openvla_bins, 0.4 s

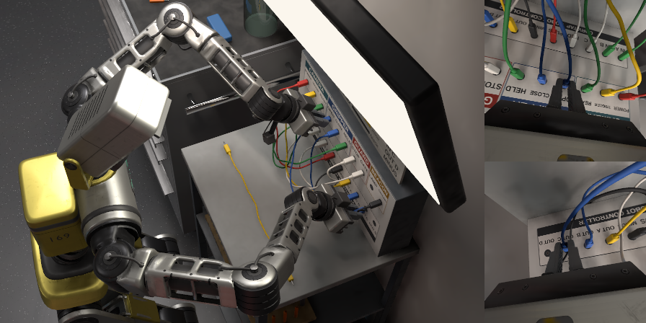R 275 124 1727, 69 15 71, -38 -76 52, 12. L 198 -104 1758, 69 14 71, -39 -76 52, 12. Base. Camera 1603, -1 -56 -83

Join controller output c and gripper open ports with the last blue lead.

115 133 125 128 128 128 0 127 128 128 128 128 128 0 128 128 128
